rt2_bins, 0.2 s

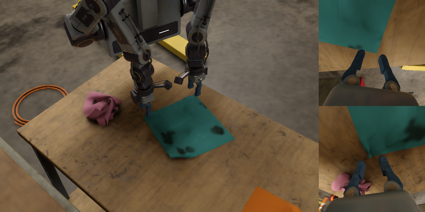R 259 -102 58, 0 0 -100, 100 1 0, 32. L 254 105 56, 0 1 -100, -100 -1 0, 32. Base. Camera 1017 -397 927, -62 29 -73, 46 89 -4

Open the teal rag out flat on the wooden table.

0 127 128 114 128 128 129 143 125 129 113 127 127 129 141 128 128 128
